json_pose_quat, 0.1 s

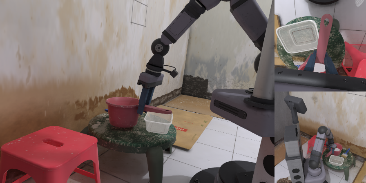R 327 348 298, 15 12 -98, -65 76 0, 29. Camera -481 641 563, 93 -30 -21, -29 -95 9
{"arm": {"position": [0.327, 0.348, 0.298], "rotation": [0.090, -0.345, 0.934, 0.032], "gripper": 0.029}}

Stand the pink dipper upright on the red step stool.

{"arm": {"position": [0.327, 0.349, 0.332], "rotation": [0.098, -0.345, 0.933, 0.035], "gripper": 0.000}}
